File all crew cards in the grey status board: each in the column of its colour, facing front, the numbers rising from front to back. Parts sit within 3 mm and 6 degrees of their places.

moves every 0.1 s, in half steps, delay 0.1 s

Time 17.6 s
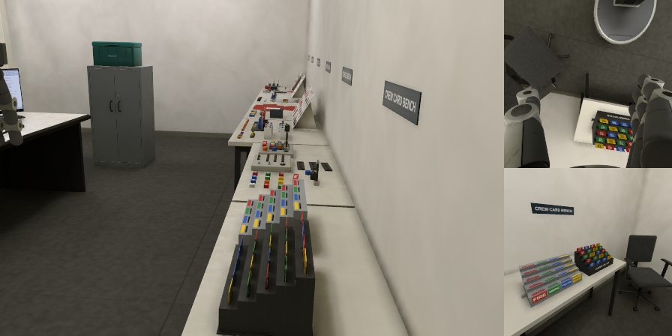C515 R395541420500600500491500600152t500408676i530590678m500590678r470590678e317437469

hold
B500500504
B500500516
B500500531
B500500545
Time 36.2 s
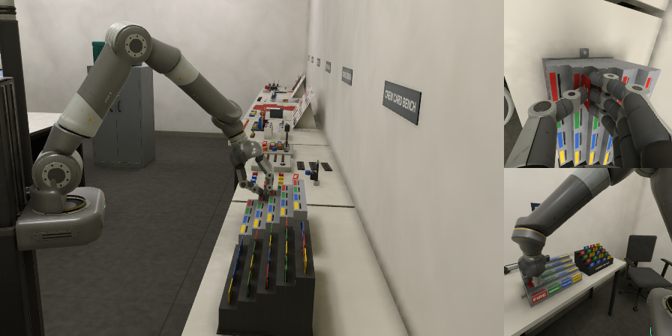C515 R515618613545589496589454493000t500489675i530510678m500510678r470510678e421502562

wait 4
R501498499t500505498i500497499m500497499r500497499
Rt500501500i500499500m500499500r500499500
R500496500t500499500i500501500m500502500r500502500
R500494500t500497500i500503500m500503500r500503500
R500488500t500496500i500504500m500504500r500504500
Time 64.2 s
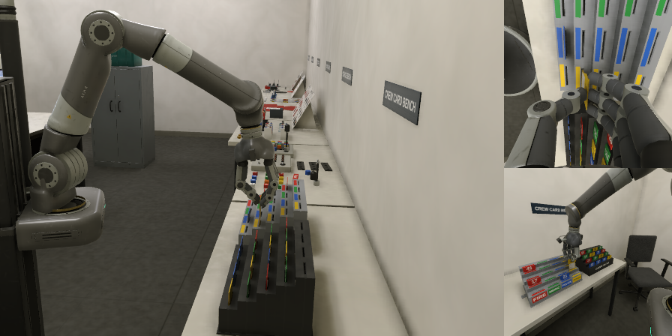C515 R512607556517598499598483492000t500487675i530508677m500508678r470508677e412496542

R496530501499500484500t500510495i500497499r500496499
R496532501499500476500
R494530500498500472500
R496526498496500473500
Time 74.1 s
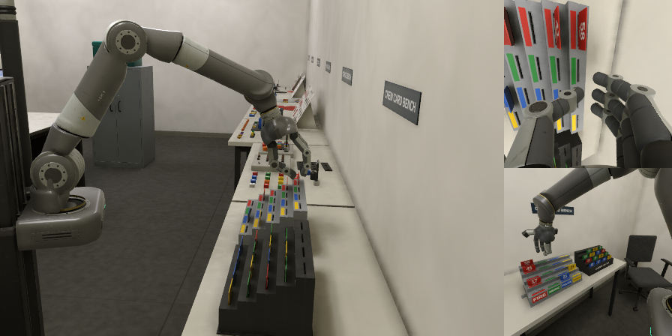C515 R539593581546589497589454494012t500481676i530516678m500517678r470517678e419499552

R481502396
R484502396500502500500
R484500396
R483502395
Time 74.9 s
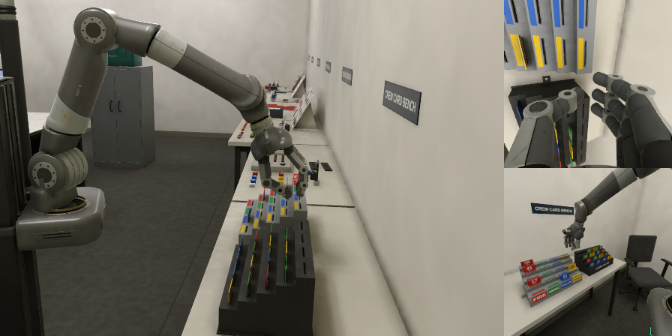C515 R531594534546589497589454493012t500481676i530516678m500517678r470517678e408494538

R484502396
R484502396
R483506398
R484512402
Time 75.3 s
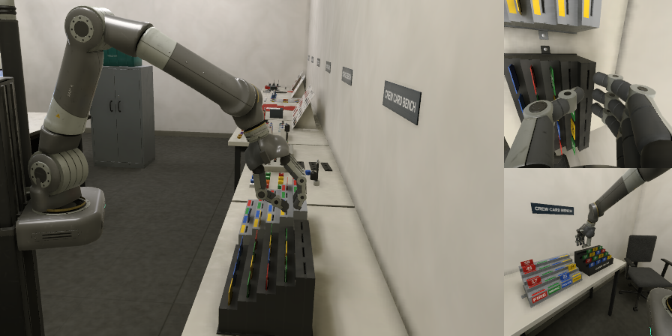C515 R527595511546589497589454493012t500481676i530516678m500517678r470517678e407495532

R488522420
R490530443
R495536472e511508476
R499540490
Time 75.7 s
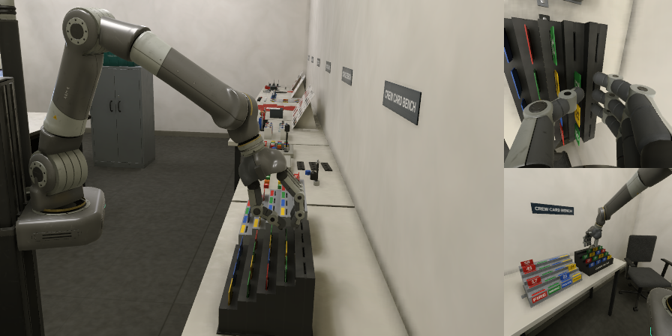C515 R525601498545589497589454493012t500481676i530516678m500517678r470517678e409496525

R499536499
R499526501
R499514501
hold
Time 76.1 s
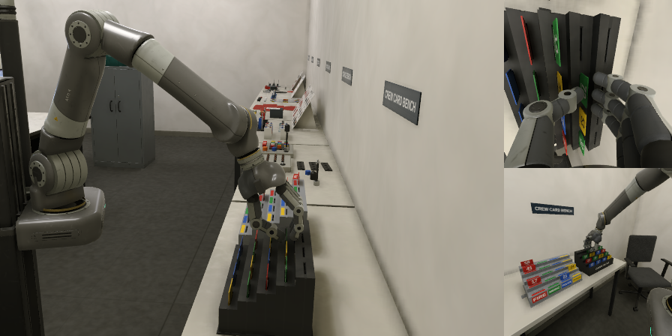C515 R525607498545589497589454493012t500481676i530516678m500517678r470517678e411497524

hold
hold
R500502500t500505500i500496500m500496500r500496500
hold
R500502500t500505500i500495500m500496500r500496500
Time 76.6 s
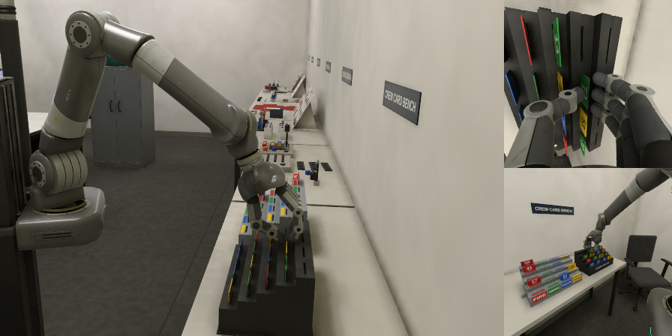C515 R525607498545589496589454493006t500484676i530514678m500514678r470514678e411497524

Rt500505500i500495500m500496500r500496500
Rt500505500i500495500m500496500r500496500
R501498501t500501500i500495500m500496500r500496500
R503492500500500508500t500502499i500499500m500499500r500500501
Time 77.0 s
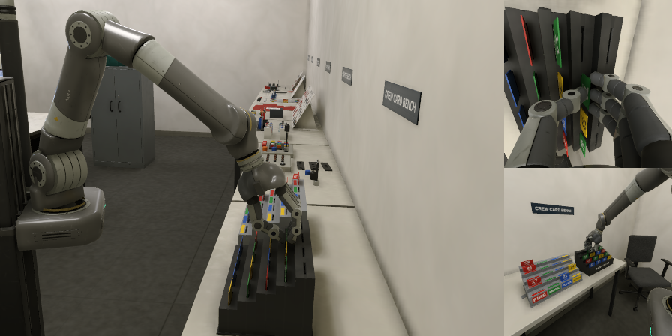C515 R525607498545589496589454493001t500487677i530510679m500511678r470511678e411497524

R504484499501500518500t500506497i500498498m500499499r500499499
R506476500502500526500t500511495i500497498m500497498r500497498
R506468500502500531500t500513494i500494497m500495497r500495497
R506460500502500531500m500495498r500495498
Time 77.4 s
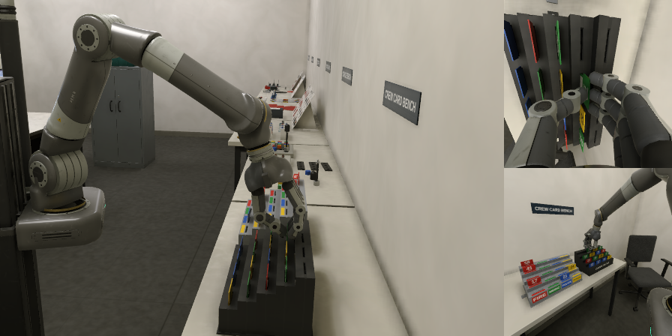C515 R526602498529596498595471493000t500489675i530510678m500510677r470510677e417500524

R504456499502500526500
R503450500501500516500
R503448506
R505456526
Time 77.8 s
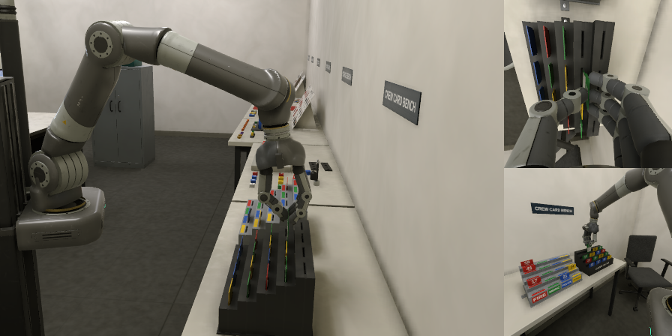C515 R526592498517599499598483492000t500489675i530509677m500510677r470510677e421502525

R509468550
R514478575
R517486594
R519492601
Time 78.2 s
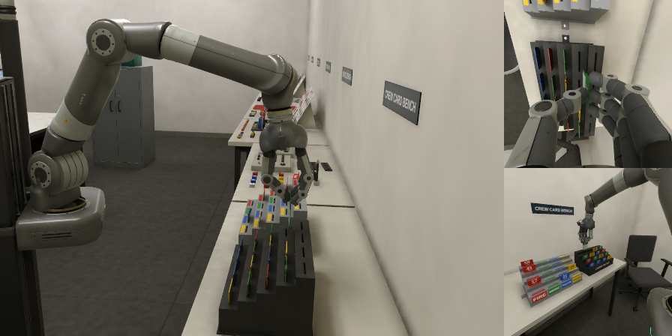C515 R529586514517599498598483492000t500489675i530509677m500510677r470510677e421501530

R519494604
R519496604
R519496604
R519496604
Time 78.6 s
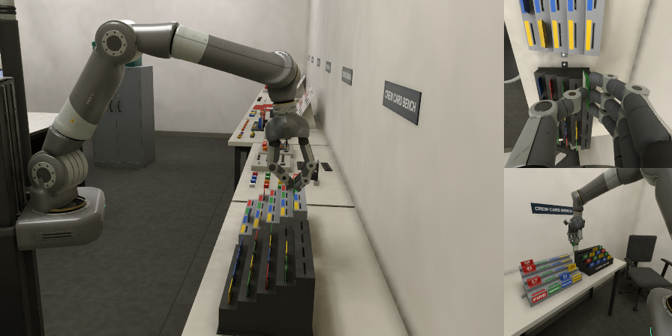C515 R533585537517599498598483492000t500489675i530509677m500510677r470510677e424502537

R519494604
R517496602
R517496602
R520496602
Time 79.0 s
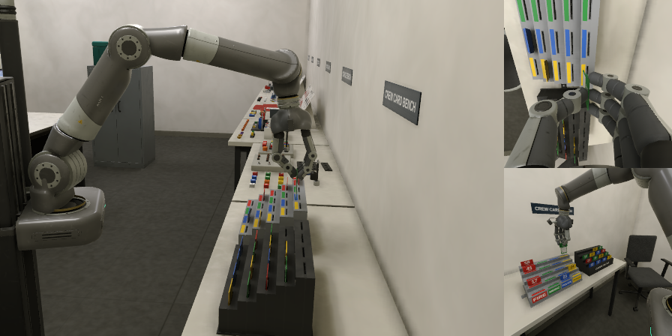C515 R537584560516599498598483492000t500489675i530509677m500510677r470510677e429505545

R520496602
R519498601
R517502599e532528533
R515510585e529528530
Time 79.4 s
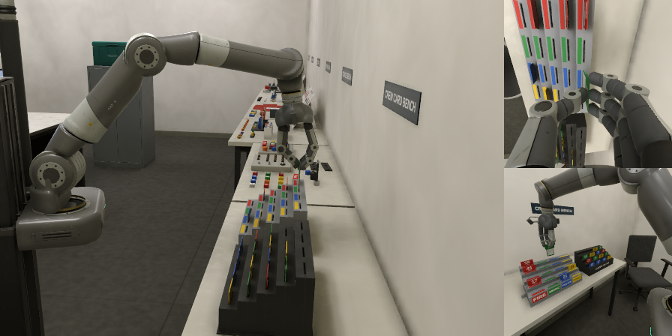C515 R541584583516599498598483492000t500489675i530509677m500510677r470510677e436511554

R511516561
R506518536
R502518514
R500512500
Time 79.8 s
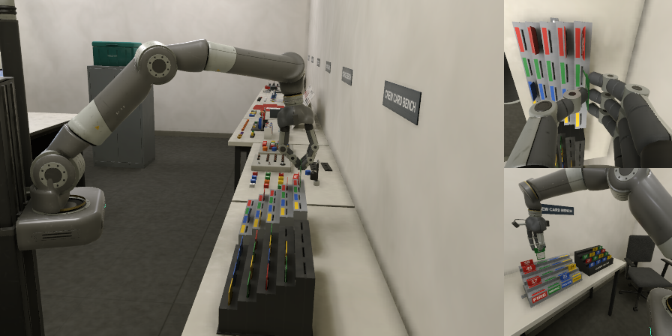C515 R543588592516599498598483492000t500489675i530509677m500510677r470510677e439514558

R500504500
hold
hold
R499502499500502500500
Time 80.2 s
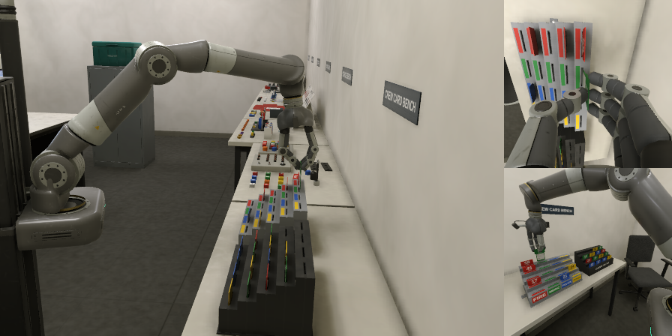C515 R543588592517599498598483492000t500489675i530509677m500510677r470510677e439514558

R499506501500504500500
R499510501
R499516501
R500522500500500497500
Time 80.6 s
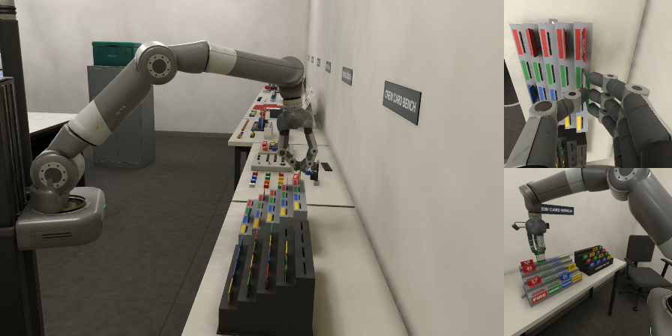C515 R542591592517599498598483491000t500489675i530509677m500510677r470510677e439514558

R500526500499500493500
R499530499499500484500
R496530498499500476500
R494528500498498472500
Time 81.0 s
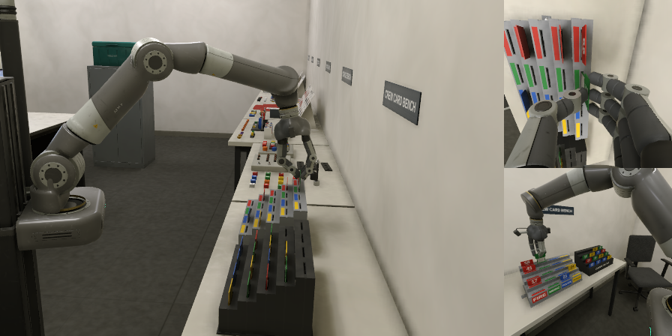C515 R543597592527596497596473491000t500489675i530509677m500510677r470510677e434510557

R496526501498498472500
R497522500498498477500
R497518500499498482500
R499510499500500489500
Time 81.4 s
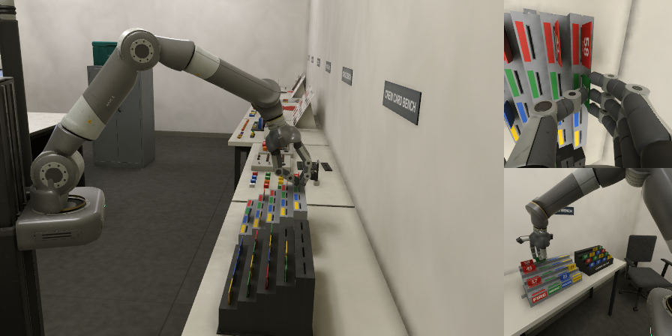C515 R542602592544590496590456492000t500489675i530510678m500510678r470510678e427505558

R500502500
R501500501
hold
Rt500508497i500495498r500496499
Rt500503499i500498499m500498499r500499499
R500498500t500499500i500501500m500501500r500501500
R500496500t500498500i500502500m500502500r500502500
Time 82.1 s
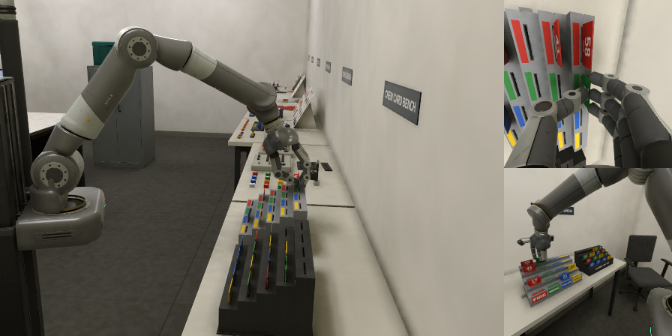C515 R542603592545589496589455492000t500489676i530510678m500511678r470511678e426505558

R500494500t500497500i500503500m500503500r500503500
R500488500t500496500i500504500m500504500r500504500
R500480497t500496500
R499470484i500503500
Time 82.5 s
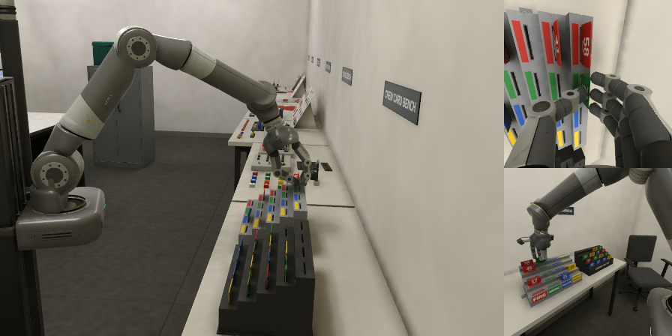C515 R542600592545589496589455492006t500485676i530514678m500514678r470515678e426504557

R495464469t500497500
R489470439
R485480412
R484490399m500501500
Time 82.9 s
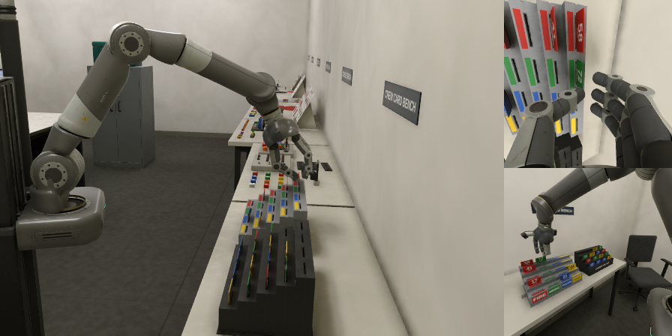C515 R540594582545589496589454492010t500482676i530516678m500516678r470516678e420500552

R484498396
R484502396
R483502395
R483500395
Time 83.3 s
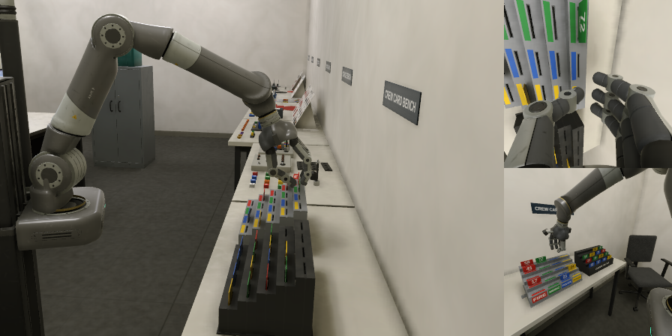C515 R537593559545589497589454492011t500482676i530516678m500517678r470516678e414496544

R483500395
R483502398
R483502398
R484502396
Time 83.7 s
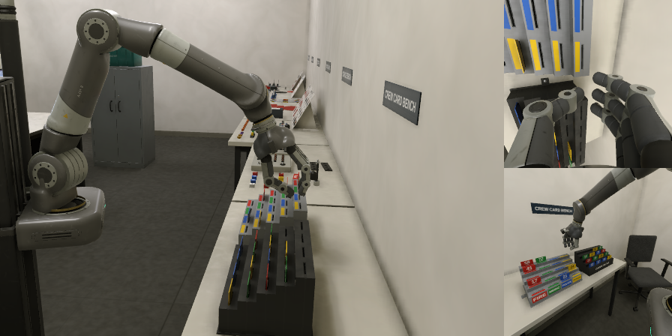C515 R533594536545589497589455492011t500482676i530516678m500517678r470516678e409495537

R483502395
R483502395
R483502398
R483502398
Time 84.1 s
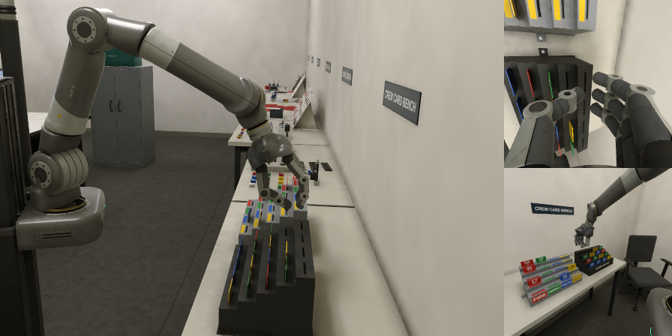C515 R529594512545589497589455492012t500482676i530516678m500517678r470516678e408495531

R484504396e497506459
R484506396
R484512399
R488522420499498499500
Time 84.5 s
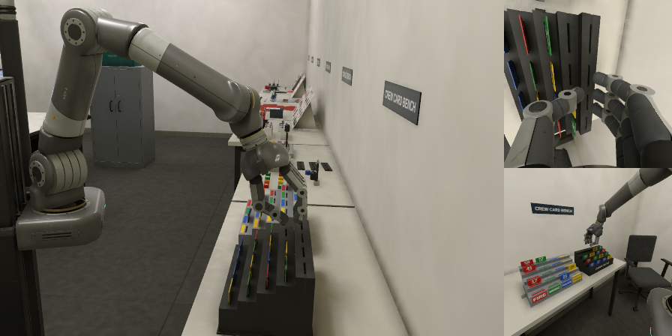C515 R525595489545589497589455492012t500482676i530516678m500517678r470516678e408497522

R490530443
R494536470
R497540491
R500536500
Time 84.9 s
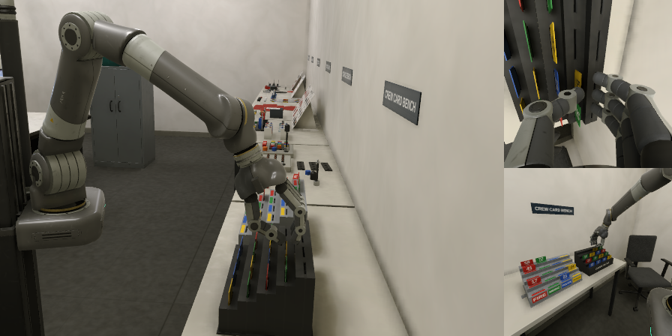C515 R524602479546589497589454493012t500482676i530516678m500517678r470516678e410499517

R501526501
R499514501
R499504501
hold
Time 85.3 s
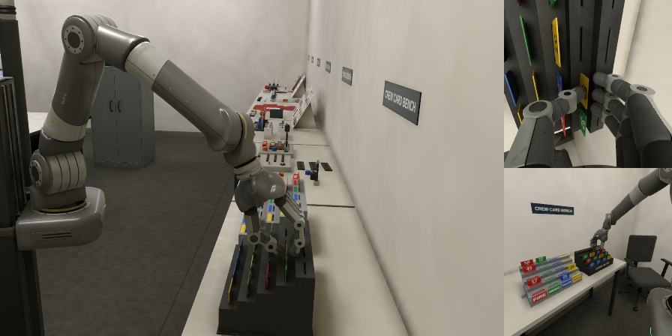C515 R524607479546589497589454493012t500482676i530516678m500517678r470516678e411500516

hold
R500502500t500504500i500496500m500496500r500496500
Rt500505500i500495500m500495500r500495500
R500502500i500495500m500495500r500495500
Rt500505500i500494500m500495500r500494500
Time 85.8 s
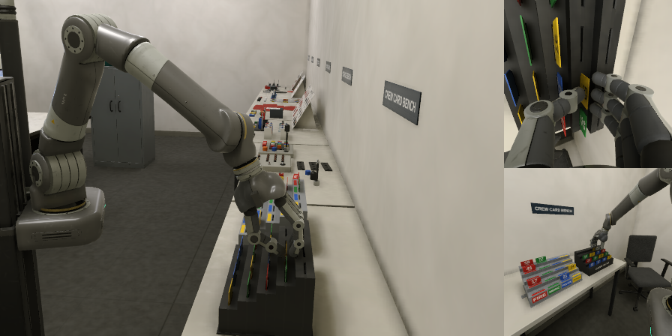C515 R524607479546589496589454493005t500485676i530513678m500513678r470513678e412500516

Rt500505500i500495500m500495500r500495500
R500498500500500503500t500501500i500498500m500498500r500499500
R503492500501500510500t500504498i500498499m500499499r500498499
R506484500502500517500t500508496i500496498m500497498r500496498
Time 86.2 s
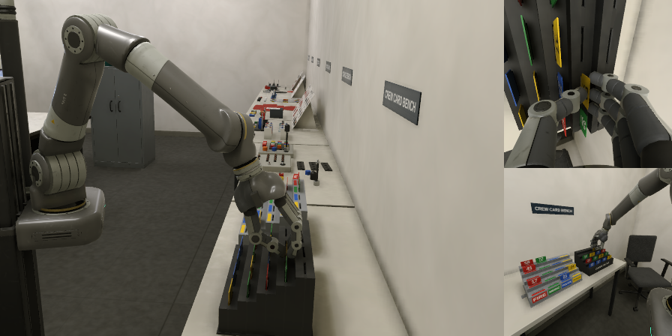C515 R524607479544590497590456493001t500486676i530510679m500510679r470510679e413501516

R506474500502500526500t500511494i500495497m500495497r500494497
R506468500502500531500
R506462500501500530500t500511496i500494498r500494498
R504456499501500527500r500495498
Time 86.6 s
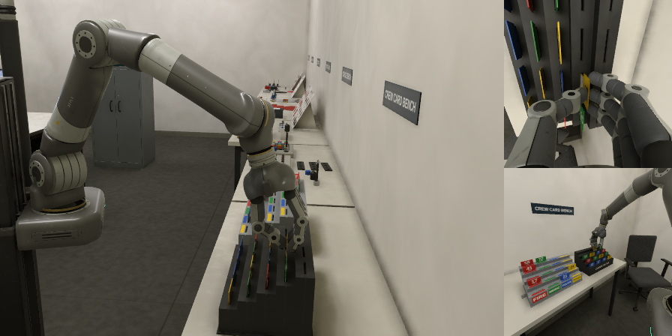C515 R524601479526597498596474493000t500488675i530509677m500509677r470509678e421504516

R503448500501500516500m500496499
R503446506
R503454530
R510466557
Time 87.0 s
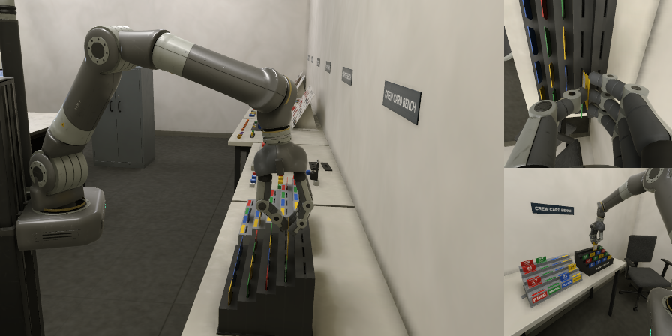C515 R525590480517599499598483492000t500488676i530509678m500509677r470509678e423505518

R518478583
R521486598
R521490607
R523494608
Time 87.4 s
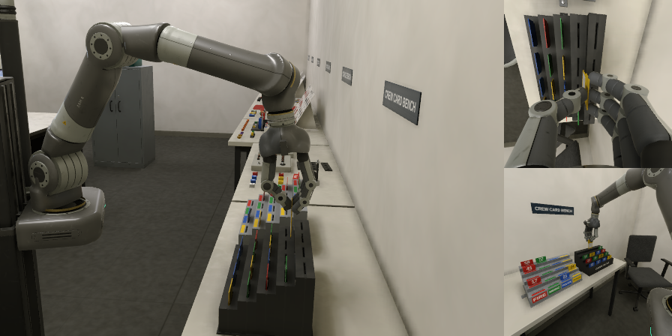C515 R529586499517599499598483493000t500488676i530509678m500509677r470509678e423503526

R521494607
R521494607
R523494608
R523496608
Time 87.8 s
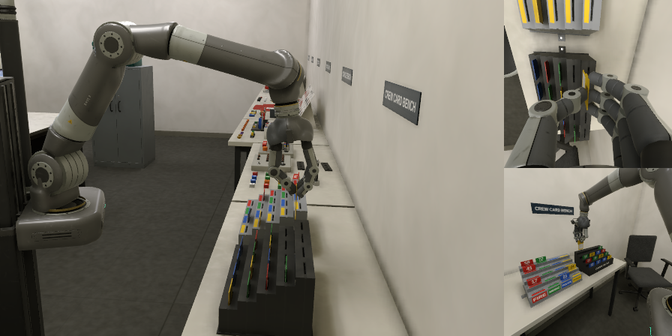C515 R533584523517599498598483492000t500488676i530509678m500509677r470509678e425503534

R521498607
R520500602
R517506591
R514514570e519514515
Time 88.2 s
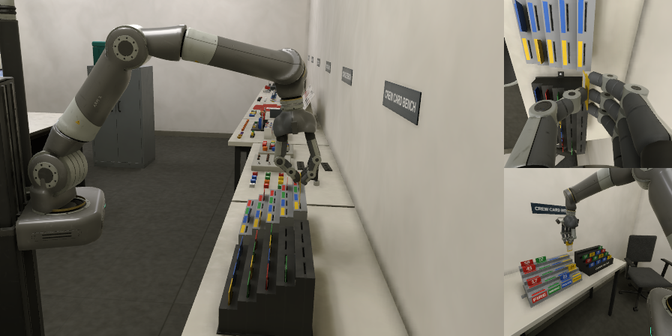C515 R538584546517599498598483492000t500488676i530509678m500509677r470509678e429505541

R509520538e513510505
R504520513
R500512503
hold
